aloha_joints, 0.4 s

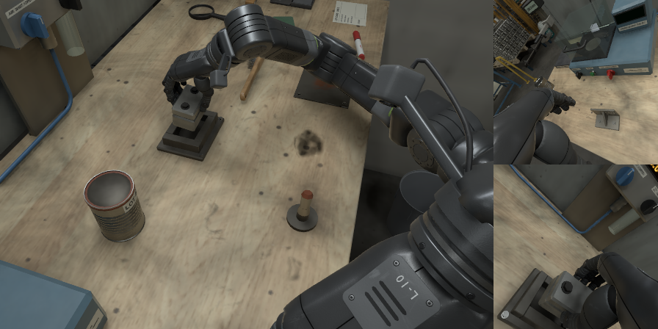R joints -1 83 42 111 55 -99 46, 409 -573 100, 3 -13 -99, 73 -67 11, 44, tips 15 18 124, 20 77 126, 4 77 125, -12 76 122, -28 76 110. L joints 138 10 -77 71 -93 103 -118, 504 -10 308, 0 0 -100, -100 0 0, 96, tips 15 12 123, 21 -106 124, 4 -106 125, -13 -107 122, -28 -104 102. Torso joints 180. Camera 598 37 627, -31 -58 -75, -89 46 2
[2.402, 0.167, -1.340, 1.245, -1.629, 1.798, -2.068, 1.00, 0.015, 0.012, 0.123, 0.021, -0.106, 0.124, 0.004, -0.106, 0.125, -0.013, -0.107, 0.122, -0.028, -0.104, 0.102, -0.015, 1.455, 0.741, 1.934, 0.965, -1.730, 0.796, 0.46, 0.015, 0.018, 0.124, 0.020, 0.077, 0.126, 0.004, 0.077, 0.125, -0.012, 0.076, 0.122, -0.028, 0.076, 0.110, 0.180]

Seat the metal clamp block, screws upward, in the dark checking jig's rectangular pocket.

[2.402, 0.169, -1.340, 1.247, -1.629, 1.797, -2.067, 1.00, 0.015, 0.012, 0.123, 0.021, -0.106, 0.124, 0.004, -0.106, 0.125, -0.013, -0.107, 0.122, -0.028, -0.104, 0.102, -0.075, 1.458, 0.794, 1.931, 0.960, -1.715, 0.794, 0.30, 0.015, 0.057, 0.110, 0.020, 0.054, 0.120, 0.005, 0.064, 0.122, -0.012, 0.071, 0.121, -0.028, 0.075, 0.110, 0.180]
